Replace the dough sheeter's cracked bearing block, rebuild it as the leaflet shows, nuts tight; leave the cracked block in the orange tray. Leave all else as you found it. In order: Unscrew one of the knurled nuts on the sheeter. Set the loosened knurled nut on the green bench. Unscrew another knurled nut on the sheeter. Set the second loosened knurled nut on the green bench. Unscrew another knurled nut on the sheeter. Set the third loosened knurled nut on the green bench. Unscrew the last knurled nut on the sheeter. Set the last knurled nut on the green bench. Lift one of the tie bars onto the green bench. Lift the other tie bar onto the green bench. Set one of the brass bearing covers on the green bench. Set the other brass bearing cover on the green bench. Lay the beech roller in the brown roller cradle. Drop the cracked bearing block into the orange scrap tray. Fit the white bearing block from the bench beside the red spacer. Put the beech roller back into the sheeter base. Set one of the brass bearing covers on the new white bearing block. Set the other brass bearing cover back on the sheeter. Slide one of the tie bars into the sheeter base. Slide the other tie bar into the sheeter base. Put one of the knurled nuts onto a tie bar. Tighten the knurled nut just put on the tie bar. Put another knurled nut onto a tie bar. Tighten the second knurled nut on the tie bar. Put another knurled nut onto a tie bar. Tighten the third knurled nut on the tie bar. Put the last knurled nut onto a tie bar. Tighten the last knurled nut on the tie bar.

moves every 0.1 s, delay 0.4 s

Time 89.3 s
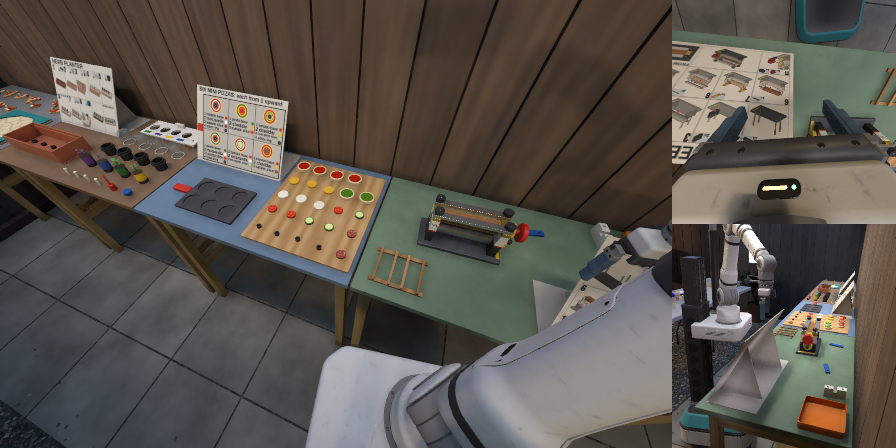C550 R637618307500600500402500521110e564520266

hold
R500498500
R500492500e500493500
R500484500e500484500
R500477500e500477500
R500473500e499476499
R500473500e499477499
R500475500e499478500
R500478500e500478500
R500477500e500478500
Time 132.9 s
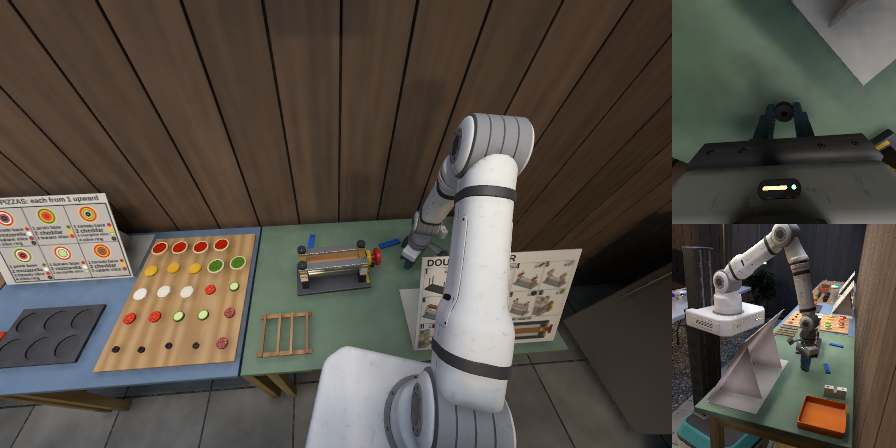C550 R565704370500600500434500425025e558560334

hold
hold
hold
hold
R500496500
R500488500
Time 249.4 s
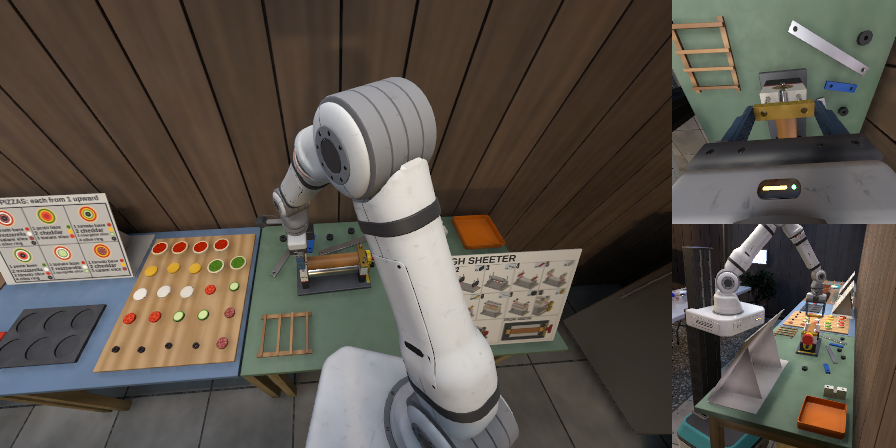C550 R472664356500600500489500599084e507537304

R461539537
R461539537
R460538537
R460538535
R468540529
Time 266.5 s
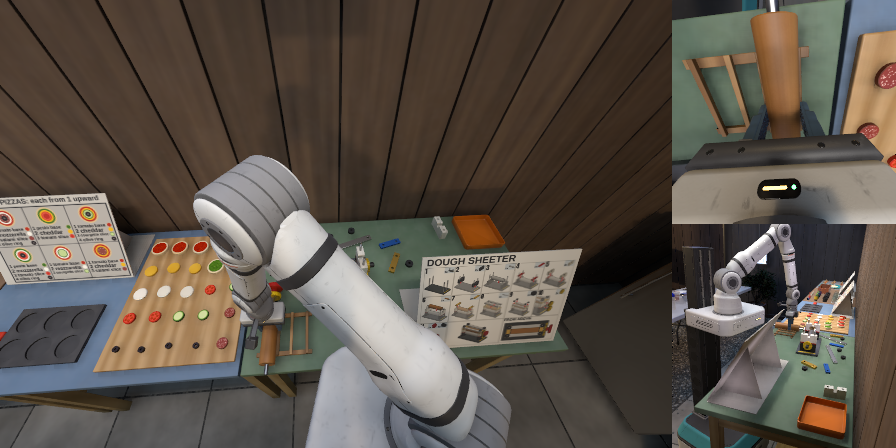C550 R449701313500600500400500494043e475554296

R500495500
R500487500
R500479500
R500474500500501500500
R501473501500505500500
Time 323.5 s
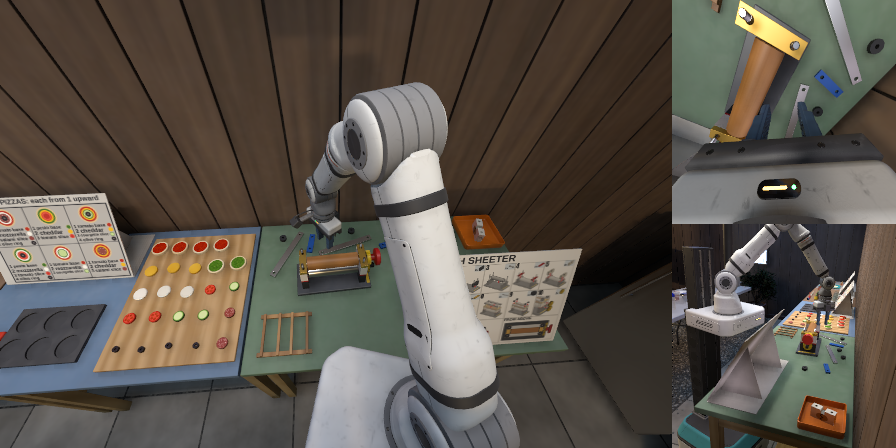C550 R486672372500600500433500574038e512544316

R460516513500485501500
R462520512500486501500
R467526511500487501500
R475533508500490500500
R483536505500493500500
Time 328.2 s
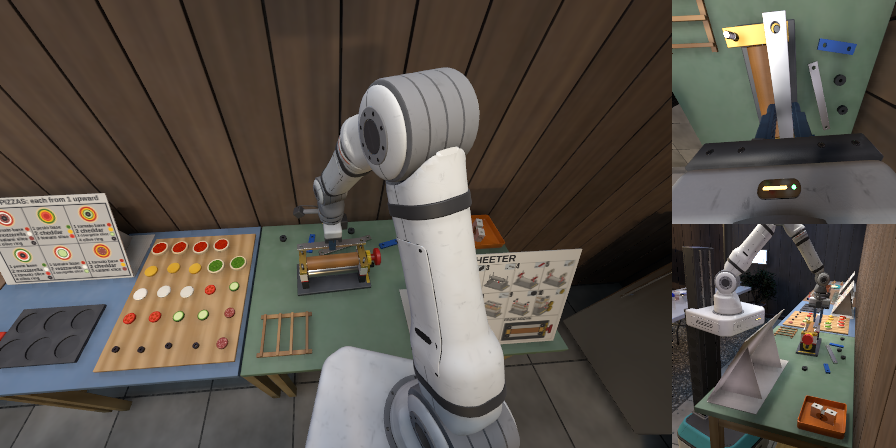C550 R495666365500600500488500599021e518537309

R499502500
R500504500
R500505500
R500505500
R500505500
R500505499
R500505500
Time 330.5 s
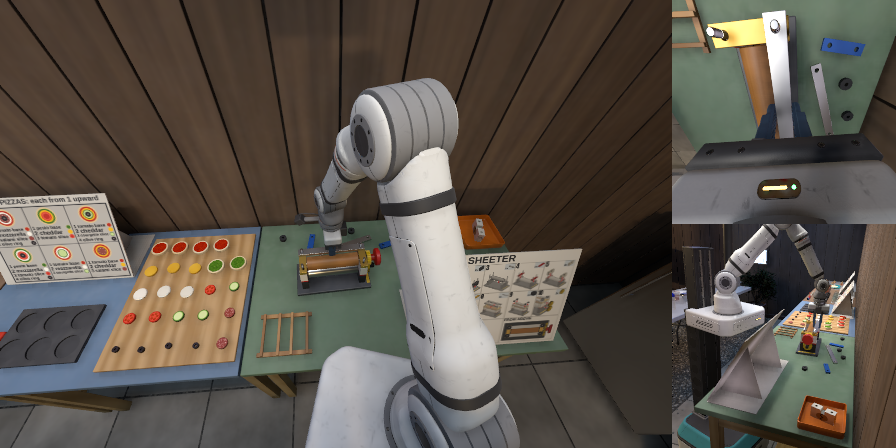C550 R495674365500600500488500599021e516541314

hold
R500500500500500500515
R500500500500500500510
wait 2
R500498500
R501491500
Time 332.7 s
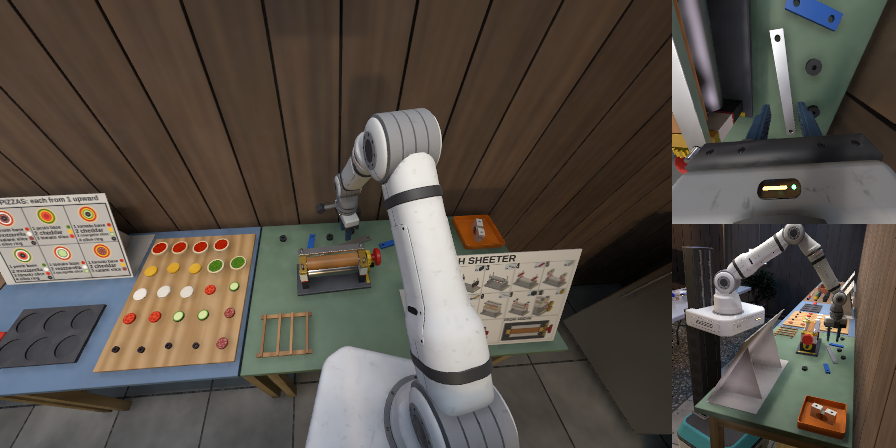C550 R508691391500600500467500594038e521562334

hold
hold
hold
R500508499
R501516499
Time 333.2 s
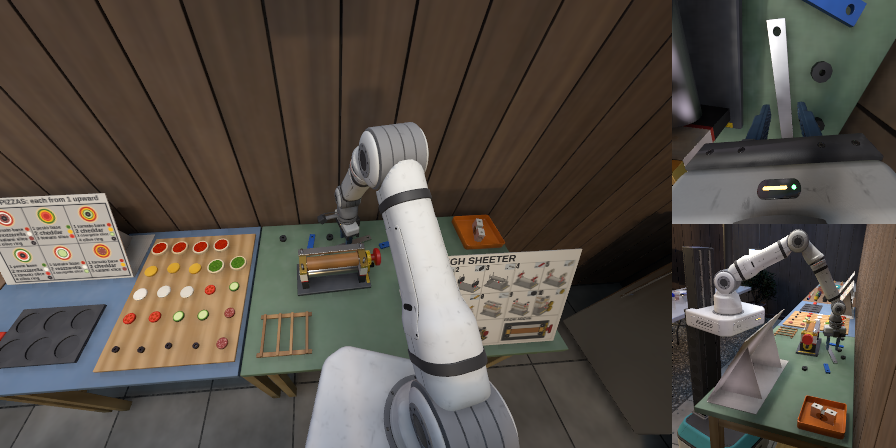C550 R508698391500600500464500593038e521565337

R501519500
R500515501500499500462
R500509500
hold
hold
hold
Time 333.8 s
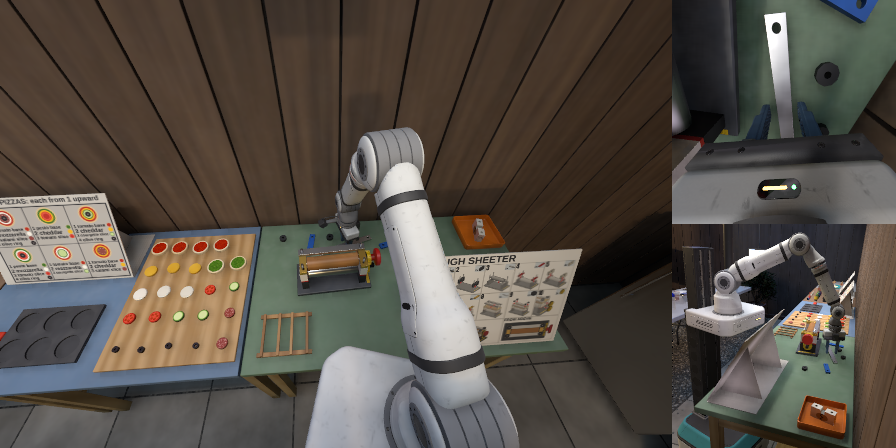C550 R508704391500600500463500593037e521569339

hold
R500498500
R500490500500501500500
R499480500500502500500
R499463498500503500500
R499450496500504500500
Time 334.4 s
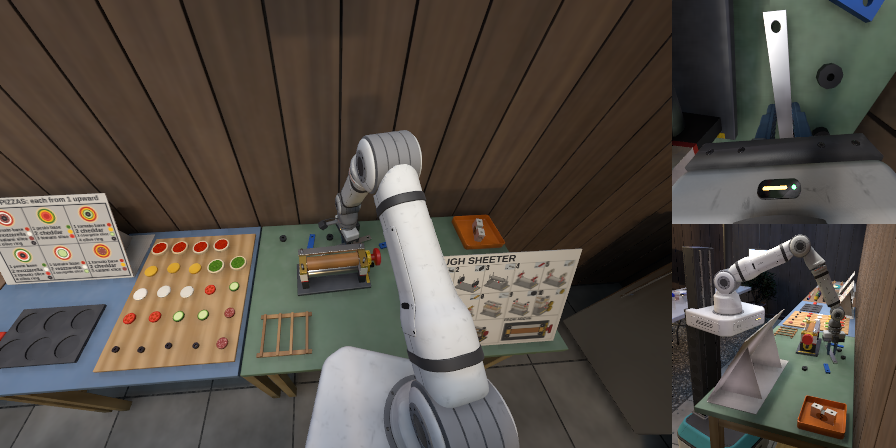C550 R508705391500600500463500593021e520570339

R498441490500505500500
R496440482500506500500
R493444471500507500500
R490450462500507500500
R486459453499507500500
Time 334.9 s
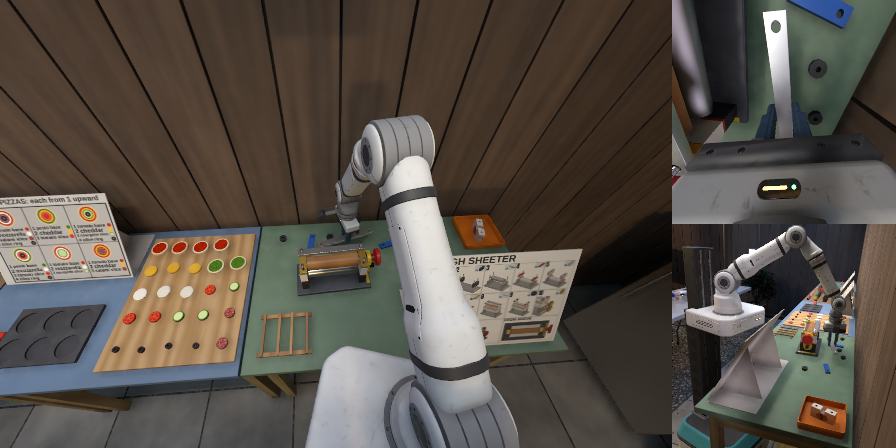C550 R508689390500600500467500595021e522561334

R484468447499507500500
R483479444499506500500
R485488446500505500500
R488502457499505500500
R492514471499504500500
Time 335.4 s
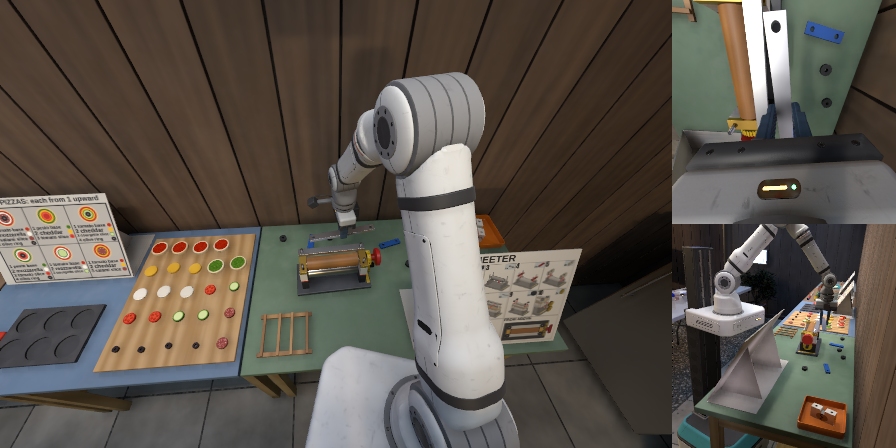C550 R502663370500600500480500598021e522536310

R496518486499503500500
R498514495
R500507498
hold
hold
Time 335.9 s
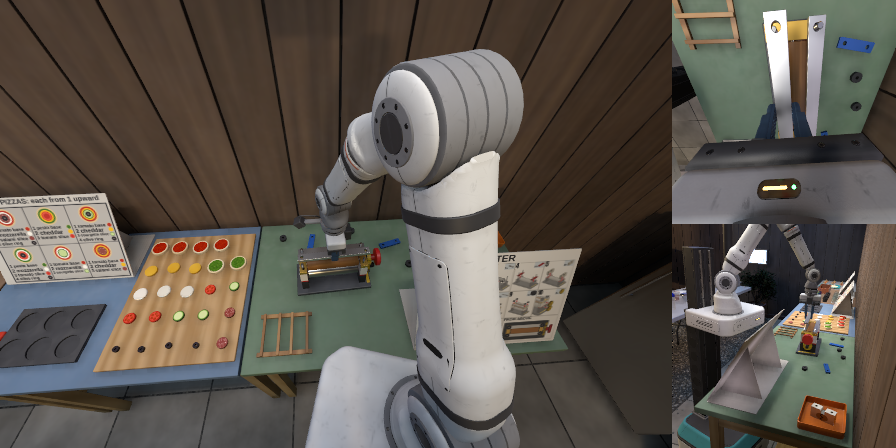C550 R497664351500600500488500599021e520531301

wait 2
R500500500
R500501500
R501503500
R501504499
R500506499
R500506500
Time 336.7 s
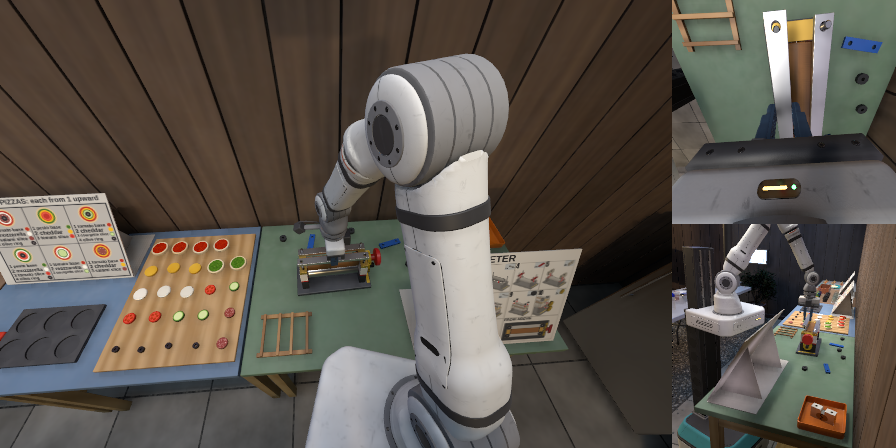C550 R497667351500600500488500599021e519532302

R500506500
R500505500
R500505499
R500506500
R500506500
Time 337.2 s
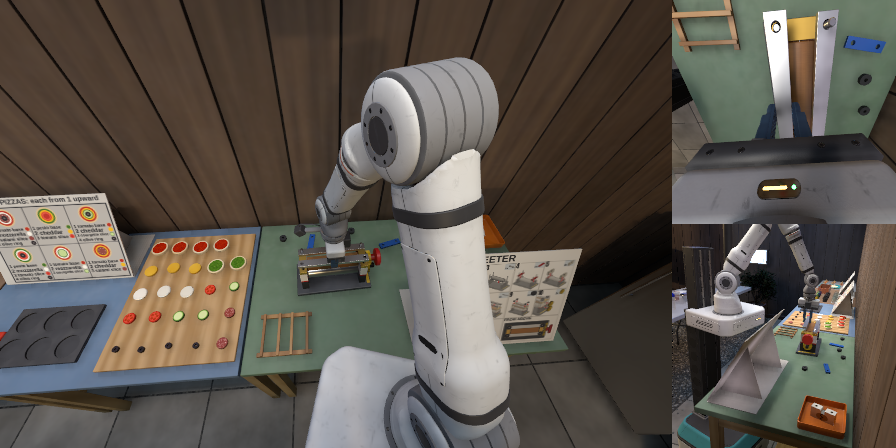C550 R497669351500600500488500599021e518534304

R500505500
R500505500
R500506500
R500505500
hold
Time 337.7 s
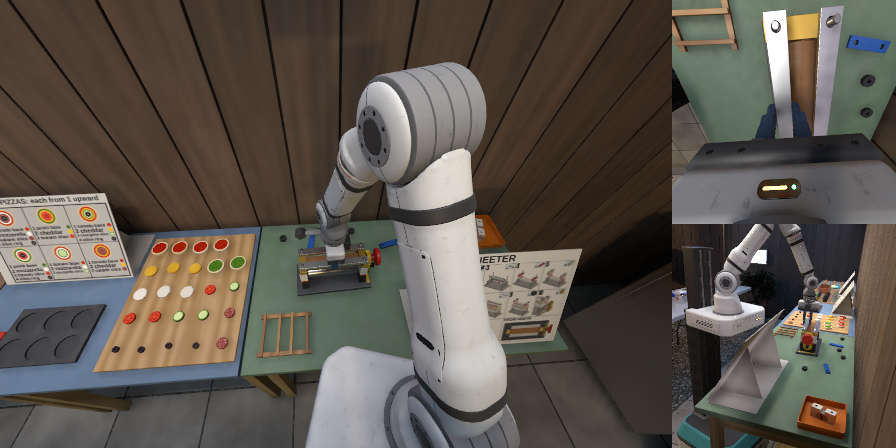C550 R497673351500600500488500599021e517535306

R500499500
hold
hold
hold
hold
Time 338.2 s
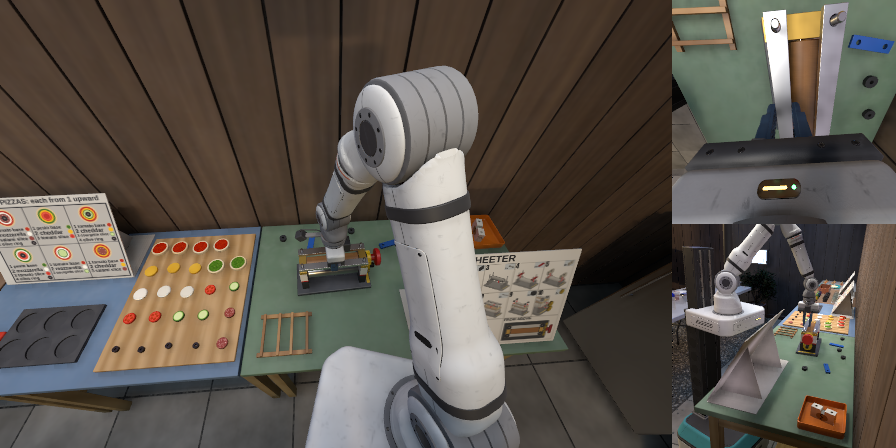C550 R497674351500600500488500599021e517536307

hold
R500500500500500500515
R500500500500500500510
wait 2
R500499499
R500493499
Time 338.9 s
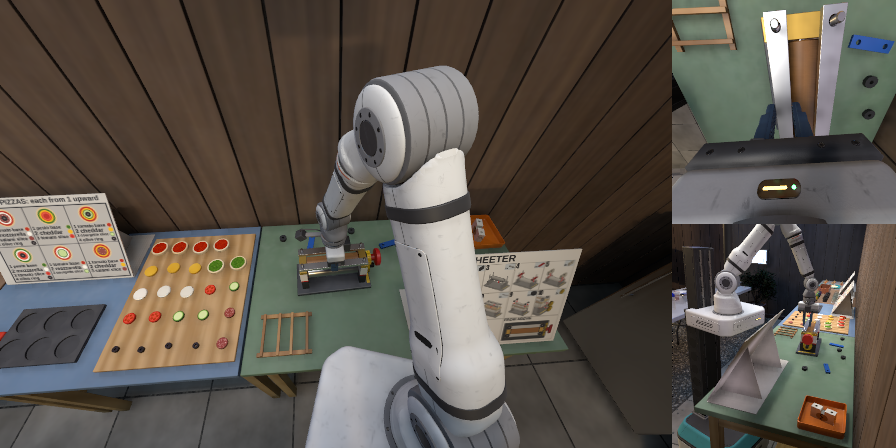C550 R497674351500600500488500599033e517536307

R501486500500497500500
R503478501500490500500
R509477502500482500513
R523481507500474500500
R538489511500468500500
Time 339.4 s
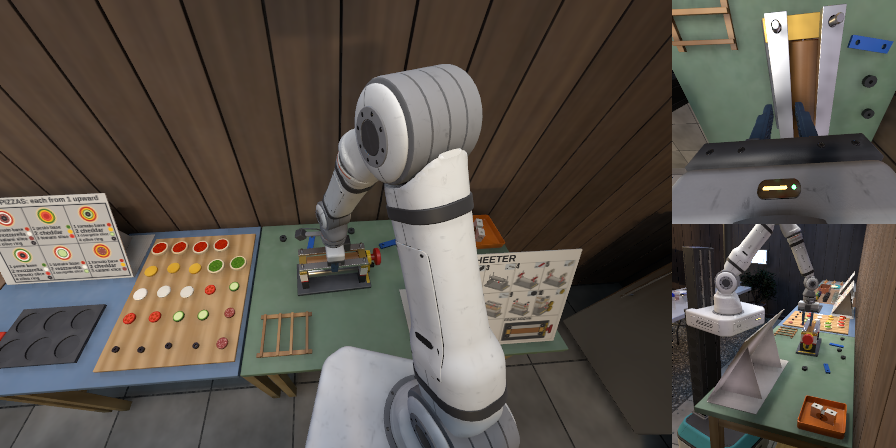C550 R497671351500600500487500599031e518534305

R553497515499462500500
R561501517500459500500
R565503518500457499500
R566503518500457499500
R566504518500456499500
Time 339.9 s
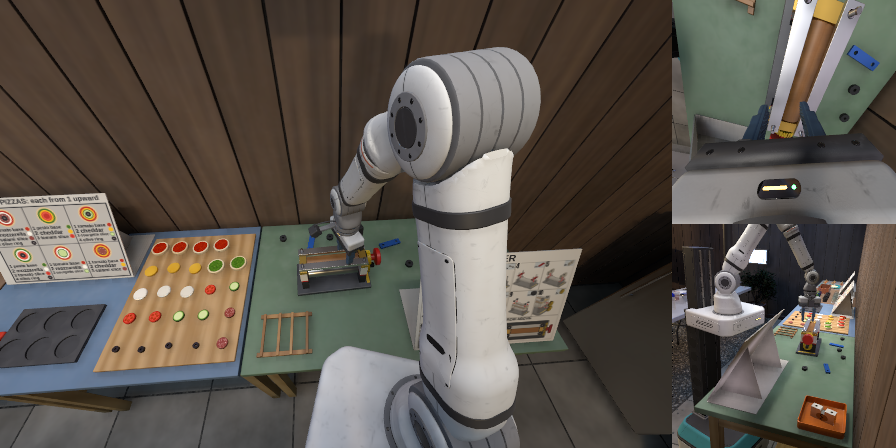C550 R511664355500600500444500583044e527531302

R566507518500455500500
R563516517500451500500
R558527516501447499500
R547542514501445499500
R534552510500446499500
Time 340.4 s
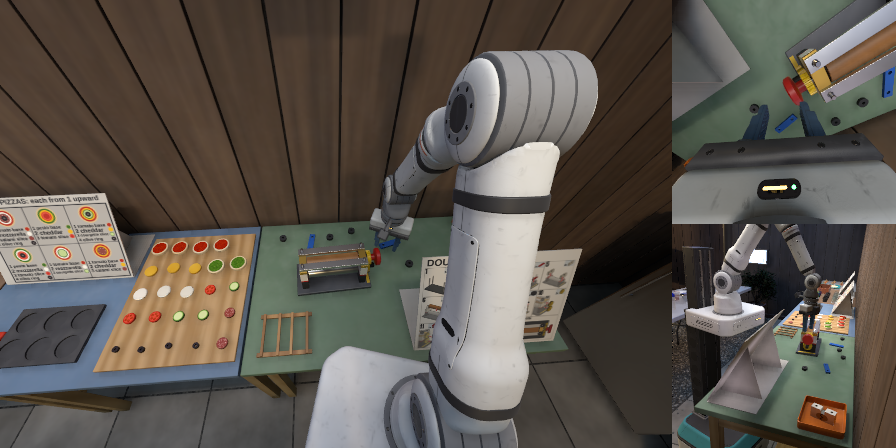C550 R540665363500600500404500529044e539532307

R520555506500454499500
R509548503501463499500
R503535500501475500500
R500521500501485500500
R500510500
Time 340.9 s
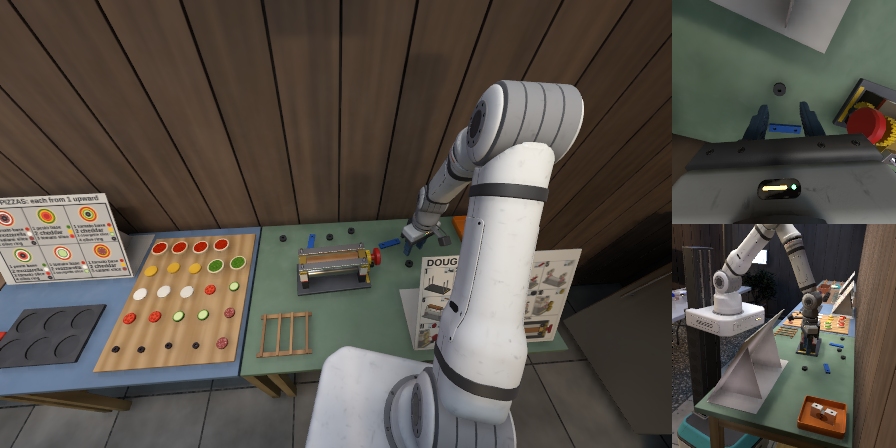C550 R564686370499600499422499438044e555547324

R499503500500498499500
hold
hold
R500500499
hold
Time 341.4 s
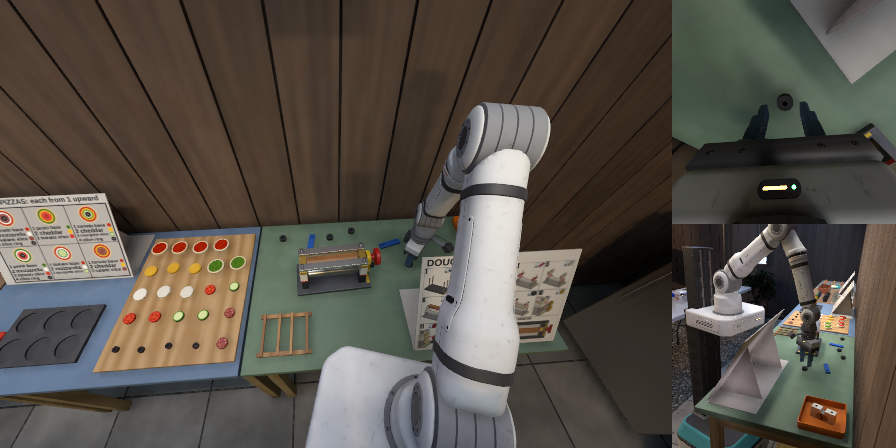C550 R565696370500600500439500420044e557554330

hold
R500500500
hold
R499506500
R499514500
R498520500
R499520500500500500460
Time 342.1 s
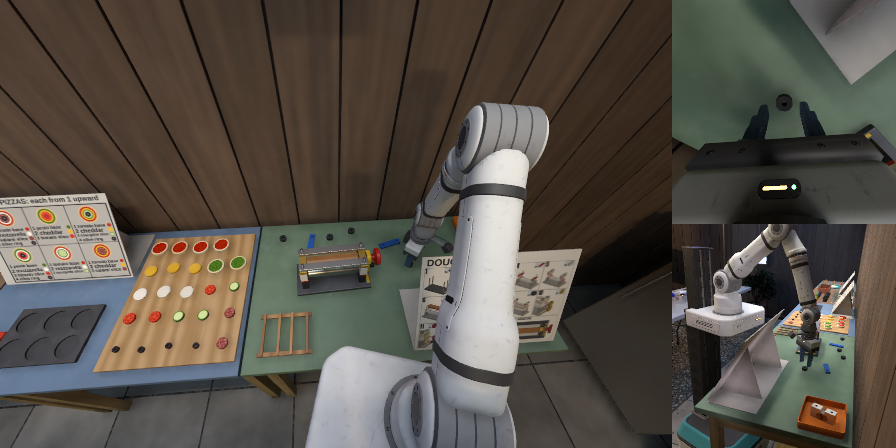C550 R565697370500600500439500420044e557554330

R499514499500500500460
R500506500500500500460
R500501500501500500463
R500499500
hold
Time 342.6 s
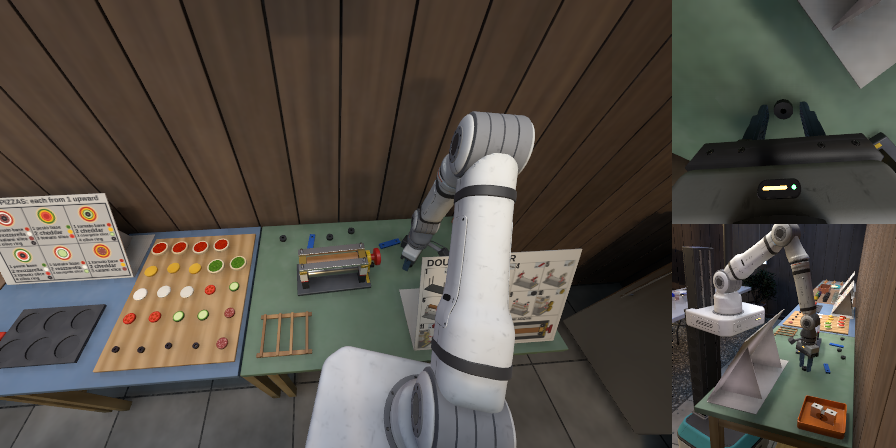C550 R564705370500600499439500420037e557560334

hold
R500496500500498500500
R500490500500495500500
R500479500500488500500
R499469499499479500500
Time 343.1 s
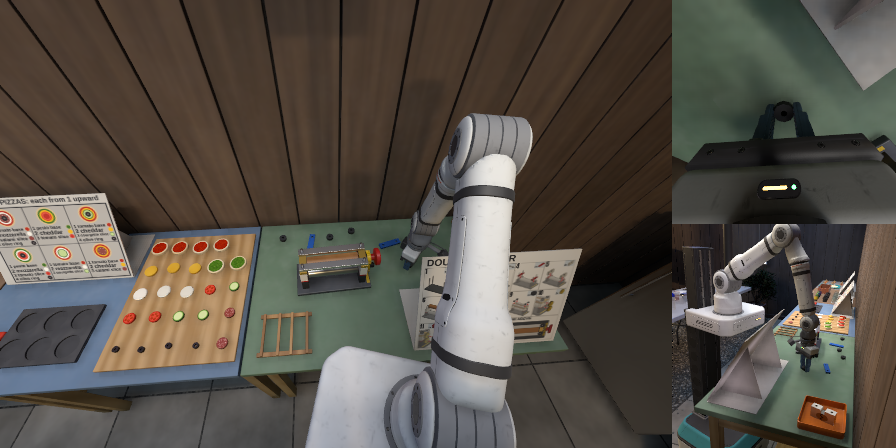C550 R564705370500600500439500420026e557560335

R496458498499468500500
R490449496500458500500
R480446492500451500500
R470448488500447500500
R460456485499446500500
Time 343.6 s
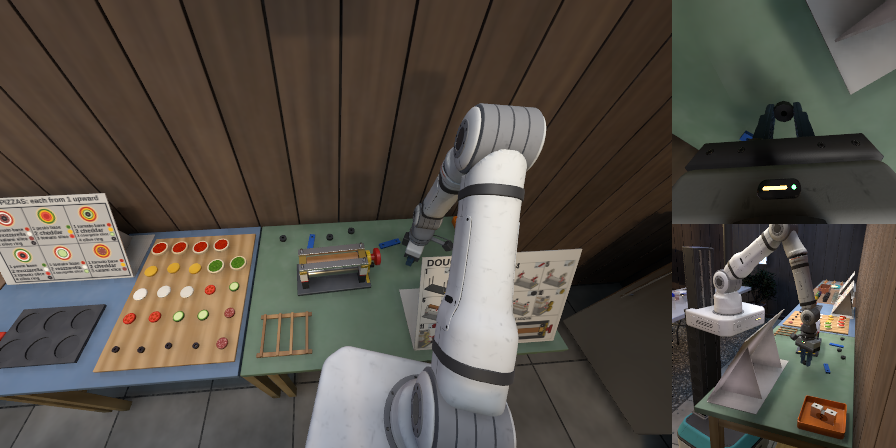C550 R564695370500600500458500409026e556555330

R453464483499447501500
R447472481499450501500
R444477480500453501500
R446482481500456500500
R451486483500460501500
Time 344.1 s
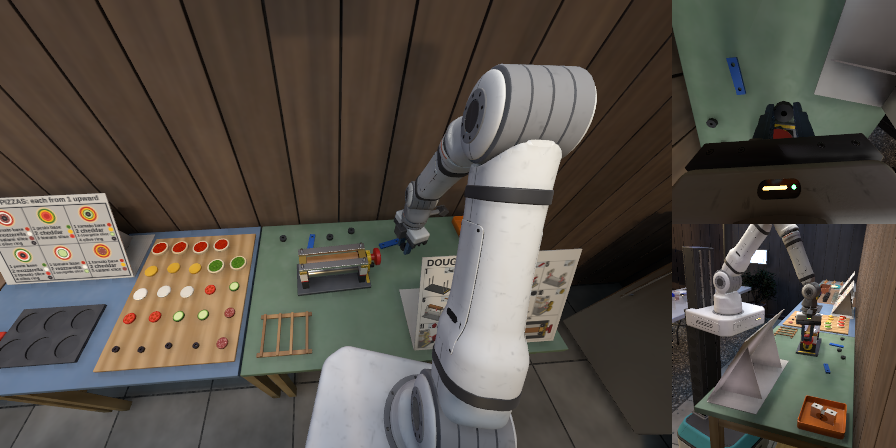C550 R548669364500600500550500414026e545534310

R463496487499465501500
R476508492499469501500
R488516496499477500500
R495514499500485500500
R499508500
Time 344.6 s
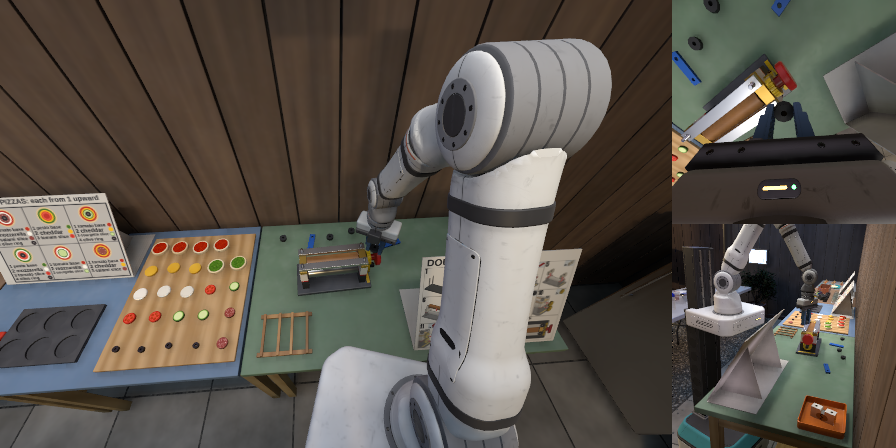C550 R523661355500600500595500470026e533528300

R500503500
R500501500500500501500
hold
R500500500500500500500
hold
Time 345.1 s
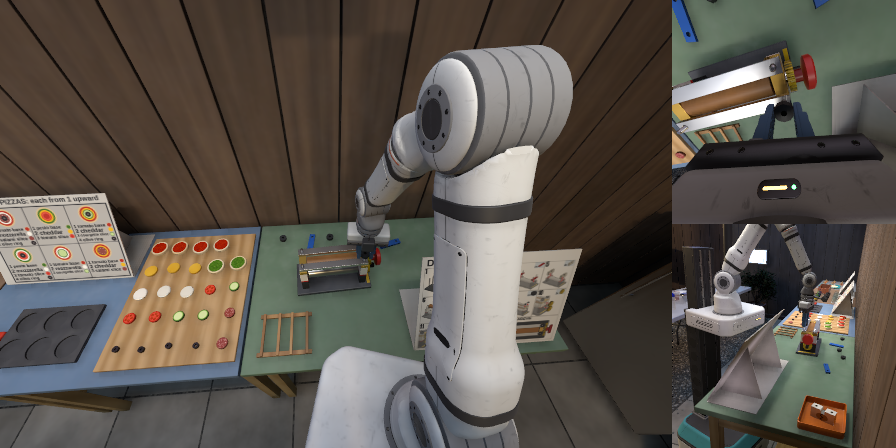C550 R520666354500600500600500493026e531531303

hold
hold
hold
hold
R501502500
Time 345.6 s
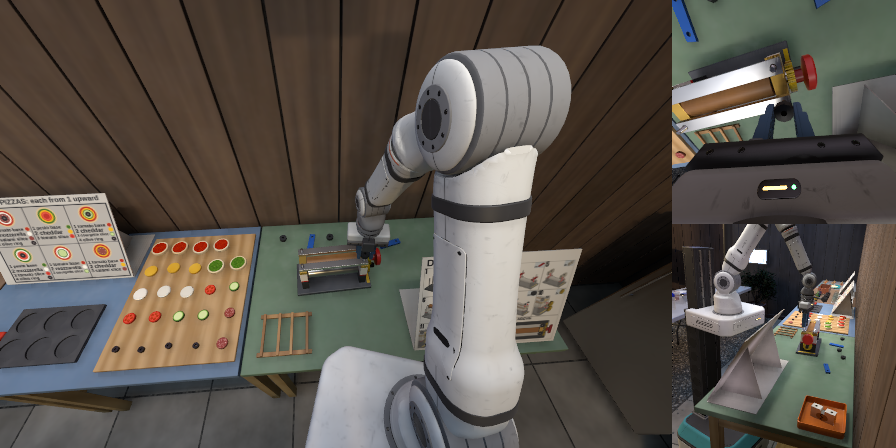C550 R520666354500600500600500494026e531531303

R501504500
R500505499
R500505499
R500506500
R500507500
R500506501
hold
R500501501
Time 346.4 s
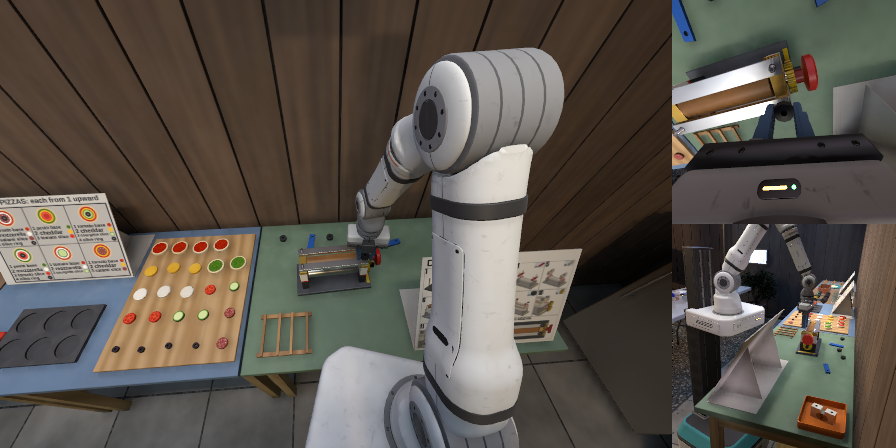C550 R520669354500600500600500494026e531532305

hold
hold
hold
R500500501500524500500
R500500501500548500500
R501500501501562500500
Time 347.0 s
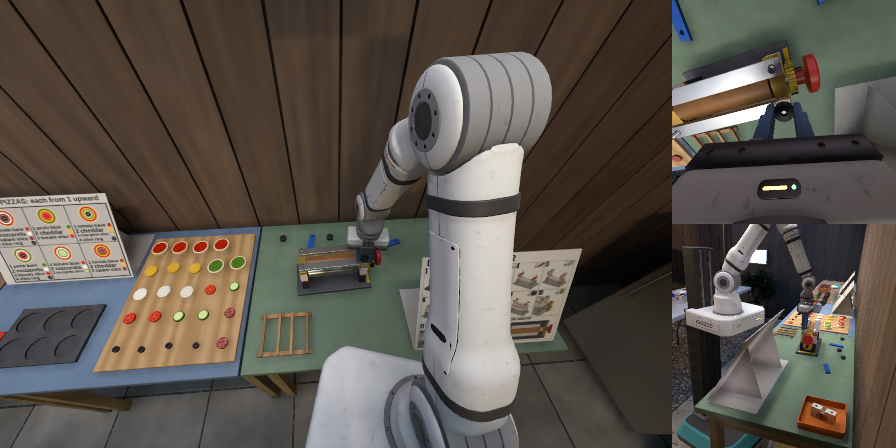C550 R520670354500600499600500494025e530533307

R501500501500563500500
R501500501500563500500
R501500501500563500500
R501500501500564499500
R501500500500564499500
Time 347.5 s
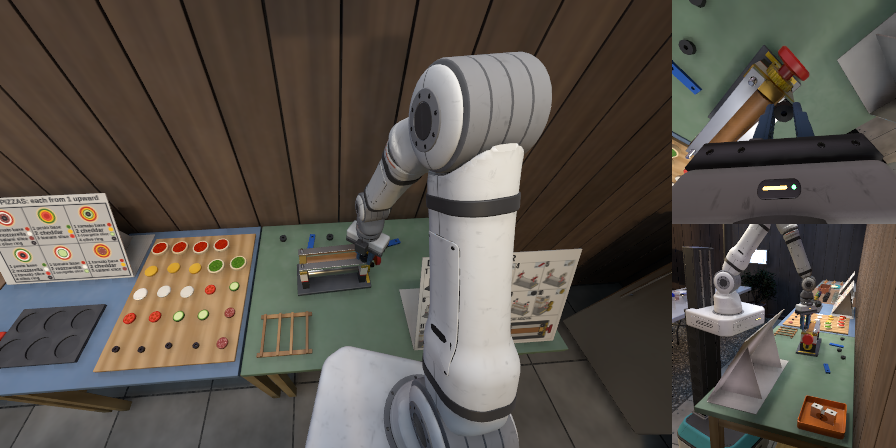C550 R520670354500600499570500428025e530533307

R502500500500563500500
R502500500500563500500
R501500500500563499500
R501500500500564499500
R501500500500564500500
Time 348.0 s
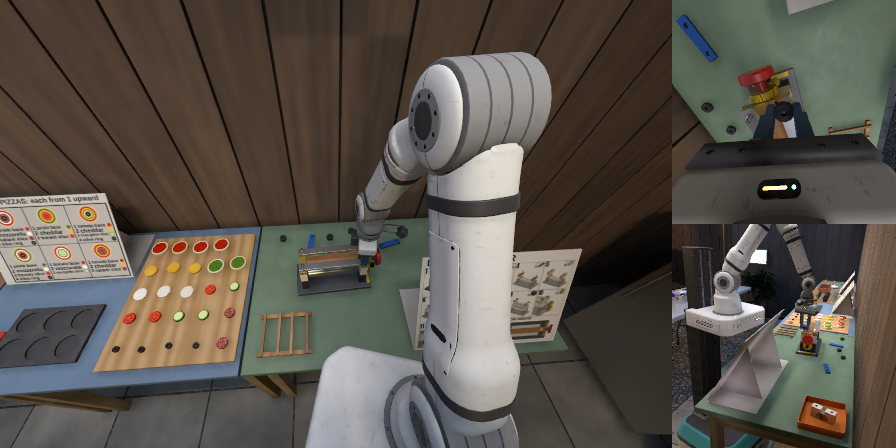C550 R520670354500600500479500402025e530533306

R501500500500563500500
R501500499500562500500
R501500499500563500500
R501500499500563500500
R500500499500563500500
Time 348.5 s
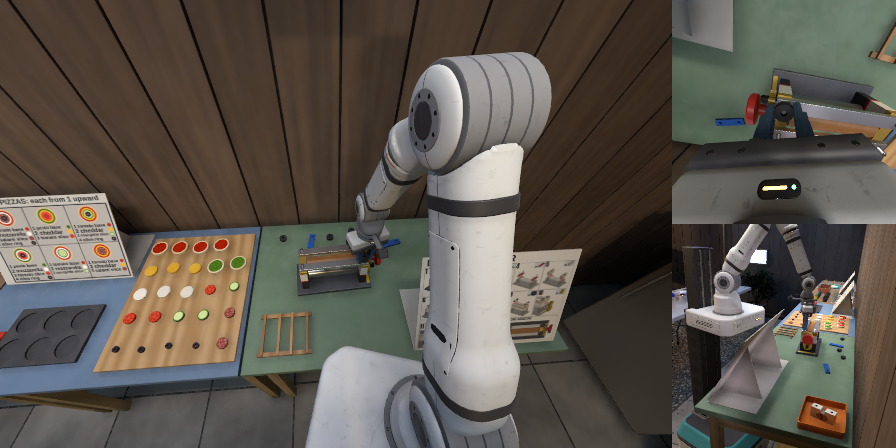C550 R520671354500600500404500473025e530533306

R500500499500563500500
R500500499500563500500
R500500499500563500500
R500500500500563500500
R500500500500563500500
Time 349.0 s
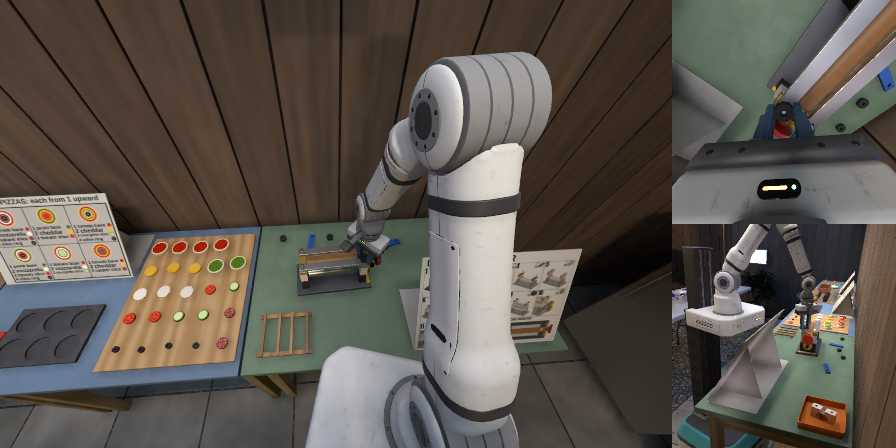C550 R520671354500600500431500573025e530533306

R500500500500563500500
R500500500500562500500
R500500500500557500514
R500500500500527500511
R500500500500492500500
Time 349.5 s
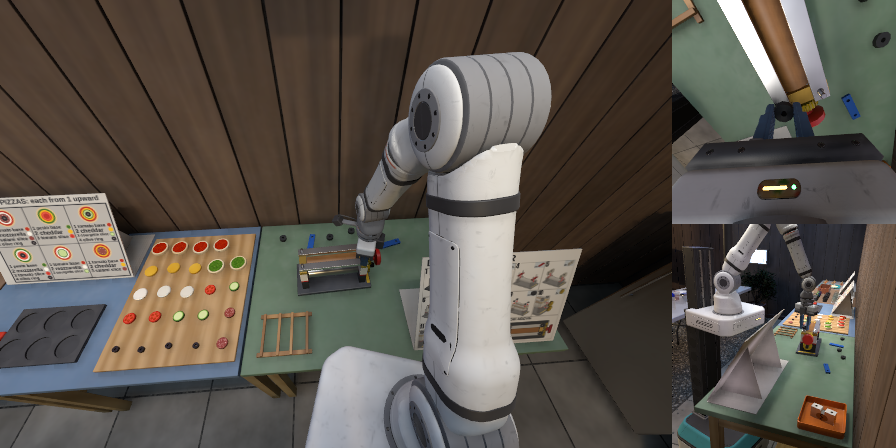C550 R520671354500600500533500594025e530533307

R500500500500461500500
R500500500500445500500
R500500500500437500500
R500500500500435500500
R500500500500435500500
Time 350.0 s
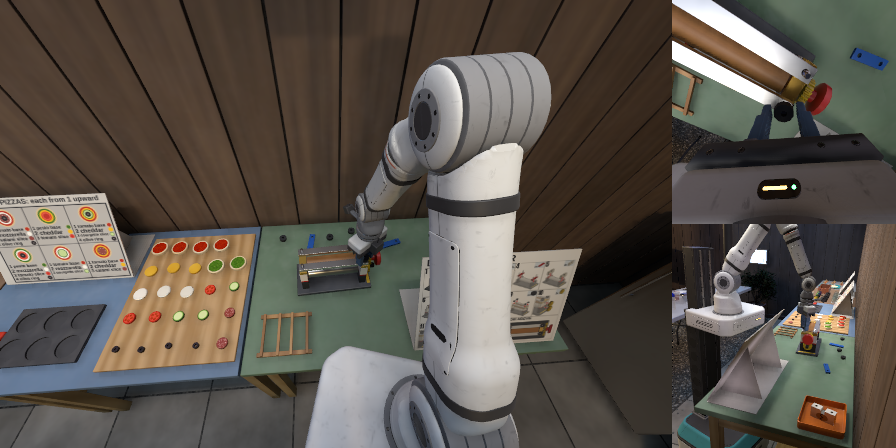C550 R520671354500600500564500577036e530533307

R500499500500436500500
R500499500499436500500
R500499500499435500500
R500500500500435500500
R500500500500436500500
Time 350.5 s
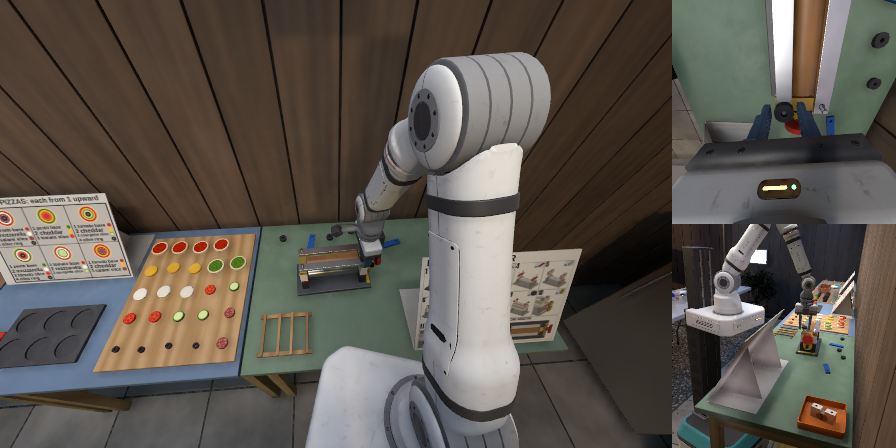C550 R520671354500600500460500592036e530533306

R500499500500436500500
R500499500500435500500
R500499500500435500500
R500500500500436500500
R500499500500436500500
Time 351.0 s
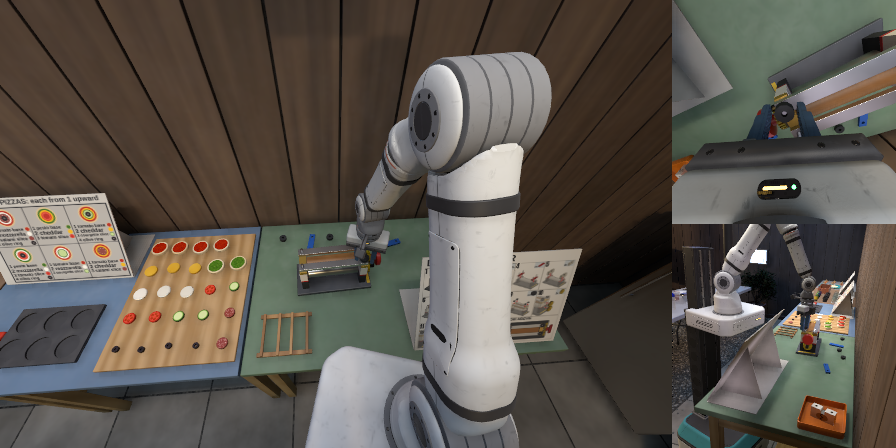C550 R520671354500600500401500515036e530533307

R500500500500436500500
R500499500500435500500
R500500500500435500500
R500499500500436500500
R500499499500436500500
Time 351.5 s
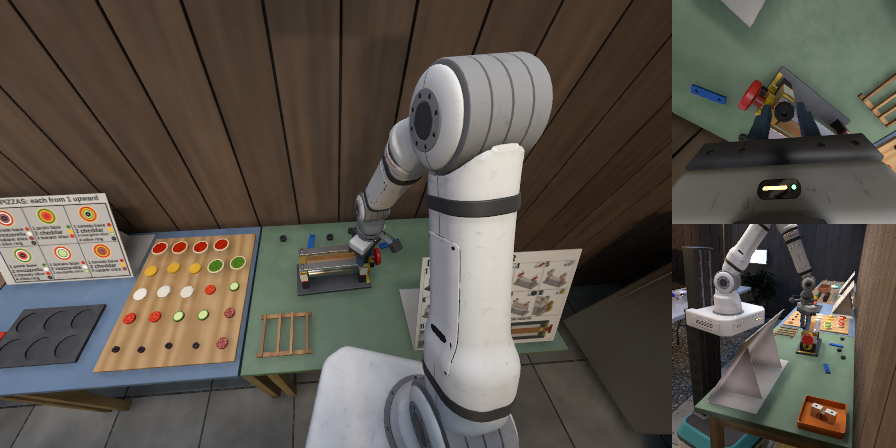C550 R520670354500600500452500412036e530532306

R500499500500436500500
R500499500500435500500
R500499500500435500500
R500499499500440500500
R500500499500461500500
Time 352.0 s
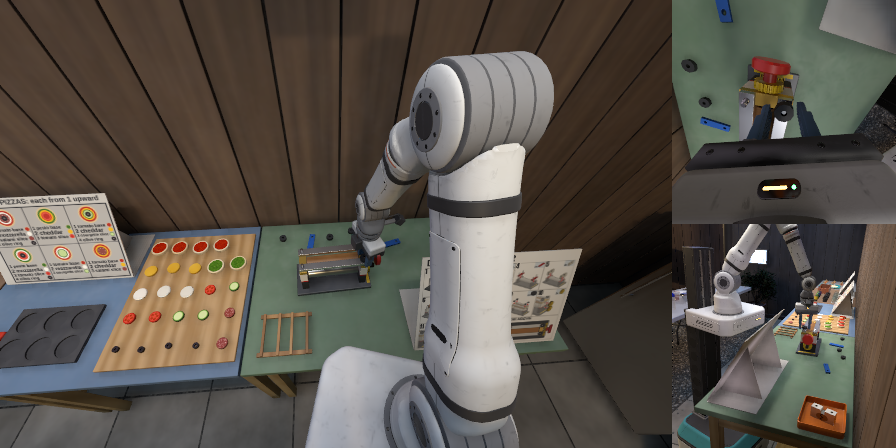C550 R520670354500600500558500419036e530532306

R500500500500483500500
hold
hold
hold
R500500500500512500464
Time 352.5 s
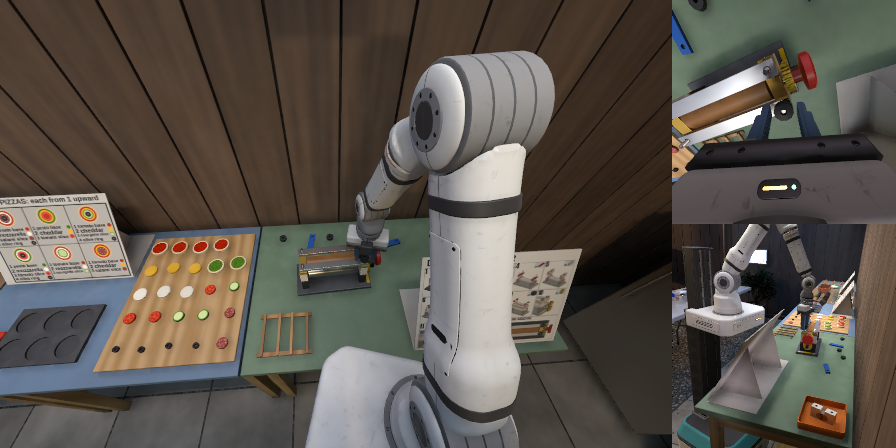C550 R520670354500600500599500484036e530532306

R501500500500526500500
R501500500500543500500
R500500500500556500500
R501500500500563500500
R501500500500564500500
R500500500500564500500
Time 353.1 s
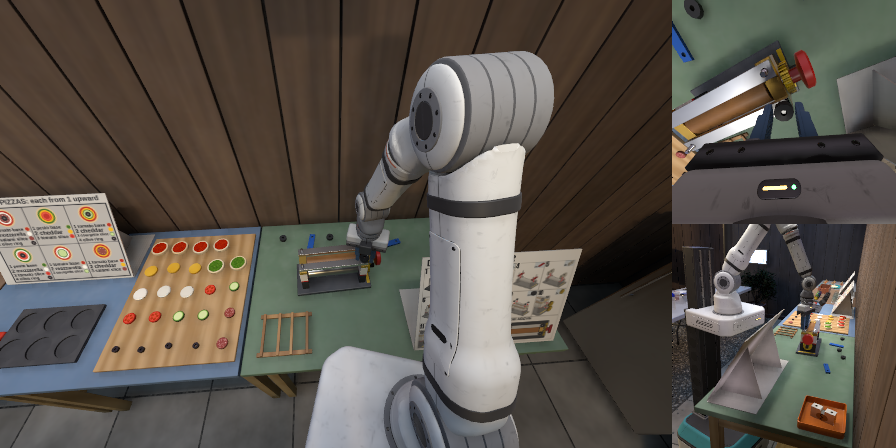C550 R520670354500600500595500470027e530532306

R500500500500565500500
R500500500500565500500
R500500500500565499500
R500500500500564499500
R500500500500564500500
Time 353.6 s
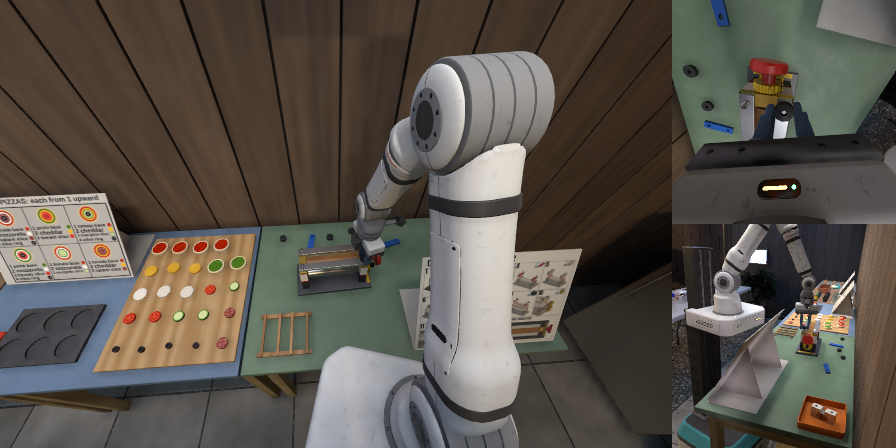C550 R520670354500600500512500401026e530532306

R500500500501565500500
R500500500500565500500
R500500500500564500500
R501500500500564500500
R501500500500565500500
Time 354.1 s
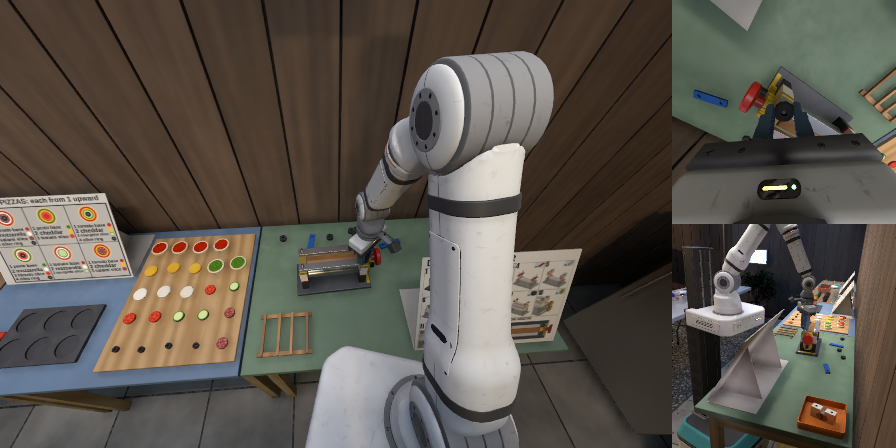C550 R520670354500600500416500446026e530532306

R501500501500565500500
R501500501500564500500
R501500501500564499500
R501500500500565499500
R501500500500565500500
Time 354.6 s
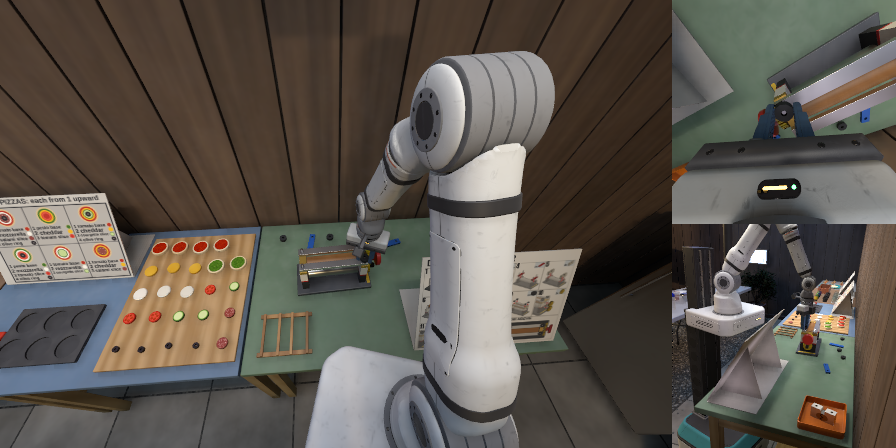C550 R520670354500600500409500542026e531532306

R501500500500565500500
R501500500500564500500
R501500500500564500500
R501500500500559500515
R501500500500529500511
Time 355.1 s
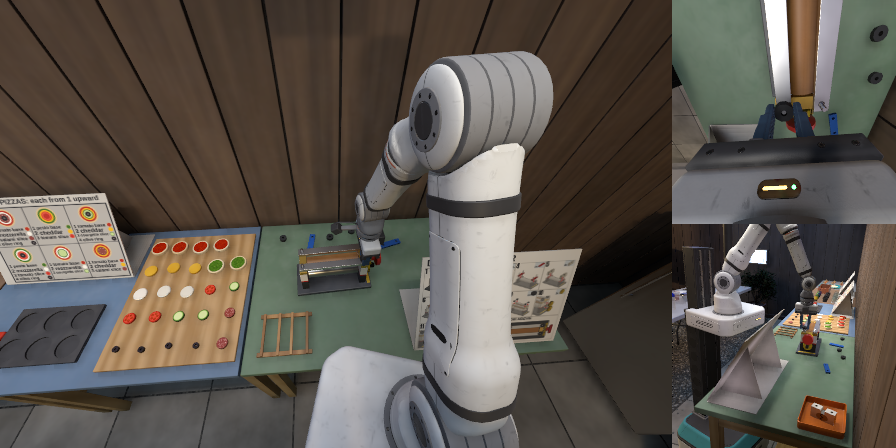C550 R520670354500600500509500600025e530532306

R501500500500492500500
R500500500500461500500
R499500500500444500500
R499500500500437500500
R500500500500436500500
